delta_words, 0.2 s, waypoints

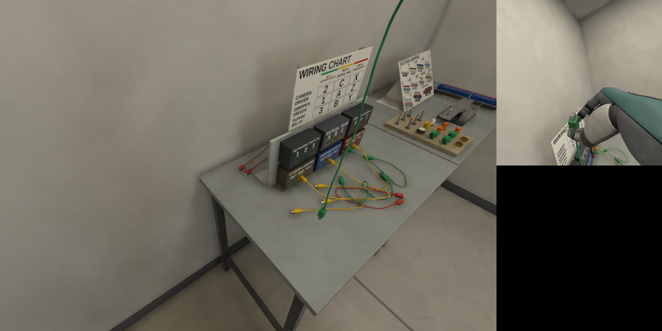R 211 3 366, -44 47 76, 76 -26 60, 3, tips 15 35 124, 17 59 125, 7 45 62. Base. Head 60 41. Camera 708, 0 66 75, 100 0 0

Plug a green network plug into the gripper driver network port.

R left 4 down 2 away 6 tipaway 0 close 3t502517494i502486495m500500500 B500500500 E500500
